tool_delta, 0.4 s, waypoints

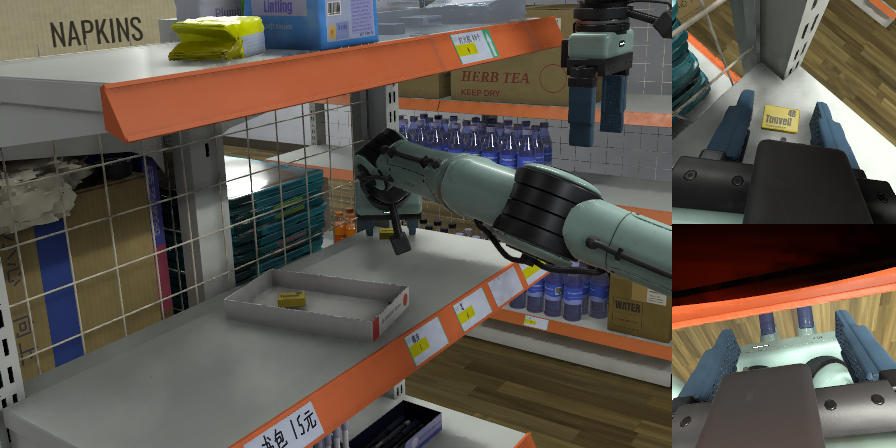R 325 196 1010, 0 100 0, 61 0 79, 94. L 70 375 1216, 6 65 76, 100 0 -8, 56. Camera 395, -1 29 96, 100 5 0

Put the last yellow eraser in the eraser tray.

L500499500500500500445
